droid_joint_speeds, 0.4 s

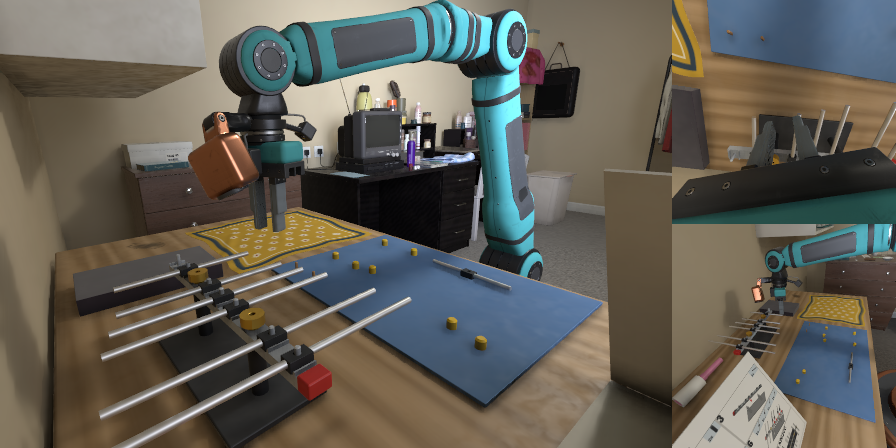R joints 17 13 89 0 78 -24, 761 -210 160, 0 0 -100, -13 99 0, 26. Base. Camera 1112 200 303, -75 -60 -27, -62 79 -3

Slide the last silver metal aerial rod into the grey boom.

[-0.08, -0.26, 0.34, 0.01, -0.08, -0.60, 0.77, 0.000, 0.000, 0.000]
